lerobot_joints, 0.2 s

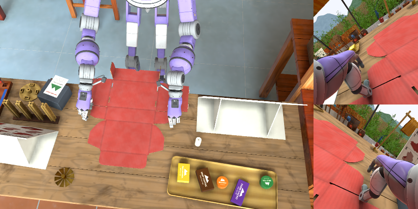R joints 53 13 -18 67 4 -49 21, 654 -210 783, 17 -2 -99, 98 -9 17, 27, tips 15 18 107, 16 76 107, 6 43 74, -10 40 66. L joints 54 14 -20 66 6 -48 22, 655 202 781, 17 1 -99, -98 -7 -17, 26, tips 14 -19 106, 16 -76 107, 6 -43 74, -10 -40 66. Torso joints 455. Base. Camera 1316 214 2142, -48 -6 -88, -10 100 -2
{"right_j1.pos": 52.9, "right_j2.pos": 13.2, "right_j3.pos": -17.6, "right_j4.pos": 67.0, "right_j5.pos": 4.2, "right_j6.pos": -48.5, "right_j7.pos": 21.4, "right_grip.pos": 28, "right_thumb_x.pos": 15.4, "right_thumb_y.pos": 17.7, "right_thumb_z.pos": 106.6, "right_index_x.pos": 16.2, "right_index_y.pos": 76.2, "right_index_z.pos": 107.5, "right_middle_x.pos": 6.2, "right_middle_y.pos": 43.4, "right_middle_z.pos": 74.0, "right_ring_x.pos": -10.0, "right_ring_y.pos": 40.3, "right_ring_z.pos": 65.9, "left_j1.pos": 53.6, "left_j2.pos": 13.7, "left_j3.pos": -19.9, "left_j4.pos": 66.3, "left_j5.pos": 5.7, "left_j6.pos": -47.8, "left_j7.pos": 21.6, "left_grip.pos": 27, "left_thumb_x.pos": 14.4, "left_thumb_y.pos": -18.5, "left_thumb_z.pos": 106.1, "left_index_x.pos": 16.2, "left_index_y.pos": -76.2, "left_index_z.pos": 107.5, "left_middle_x.pos": 5.7, "left_middle_y.pos": -43.4, "left_middle_z.pos": 74.0, "left_ring_x.pos": -9.9, "left_ring_y.pos": -40.2, "left_ring_z.pos": 65.9, "t1.pos": 455.3, "forward.pos": 0.0, "left.pos": 0.0, "turn_left.pos": 0.0}

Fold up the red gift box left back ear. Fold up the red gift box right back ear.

{"right_j1.pos": 53.0, "right_j2.pos": 14.4, "right_j3.pos": -18.4, "right_j4.pos": 66.9, "right_j5.pos": 7.7, "right_j6.pos": -47.3, "right_j7.pos": 18.5, "right_grip.pos": 31, "right_thumb_x.pos": 19.9, "right_thumb_y.pos": 14.9, "right_thumb_z.pos": 107.4, "right_index_x.pos": 15.8, "right_index_y.pos": 75.9, "right_index_z.pos": 107.5, "right_middle_x.pos": 6.2, "right_middle_y.pos": 43.3, "right_middle_z.pos": 74.1, "right_ring_x.pos": -10.0, "right_ring_y.pos": 40.3, "right_ring_z.pos": 65.9, "left_j1.pos": 54.0, "left_j2.pos": 14.7, "left_j3.pos": -20.7, "left_j4.pos": 66.3, "left_j5.pos": 8.8, "left_j6.pos": -47.2, "left_j7.pos": 19.0, "left_grip.pos": 28, "left_thumb_x.pos": 22.4, "left_thumb_y.pos": -17.6, "left_thumb_z.pos": 105.8, "left_index_x.pos": 15.8, "left_index_y.pos": -75.9, "left_index_z.pos": 107.5, "left_middle_x.pos": 5.7, "left_middle_y.pos": -43.4, "left_middle_z.pos": 74.1, "left_ring_x.pos": -9.9, "left_ring_y.pos": -40.2, "left_ring_z.pos": 66.4, "t1.pos": 454.7, "forward.pos": 0.0, "left.pos": 0.0, "turn_left.pos": 0.0}
